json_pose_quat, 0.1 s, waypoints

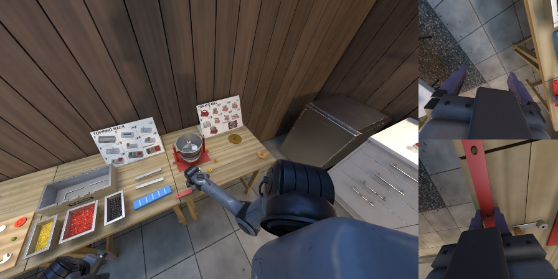R 381 -414 839, 0 0 -100, 63 -77 0, 28. L 569 59 1015, 0 0 -100, 0 -100 0, 94. Base. Head -74 48. Camera 182 -76 1748, 19 -64 -74, -96 -28 0
{"right": {"position": [0.381, -0.414, 0.839], "rotation": [0.000, 0.941, 0.337, 0.000], "gripper": 0.028}, "left": {"position": [0.569, 0.059, 1.015], "rotation": [0.000, -1.000, 0.000, 0.000], "gripper": 0.094}, "base": [0.000, 0.000, 0.000], "head": [-1.289, 0.837]}

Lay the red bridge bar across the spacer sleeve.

{"right": {"position": [0.381, -0.415, 0.844], "rotation": [0.004, 0.941, 0.339, 0.002], "gripper": 0.022}, "left": {"position": [0.568, 0.059, 1.014]}, "head": [-1.287, 0.838]}
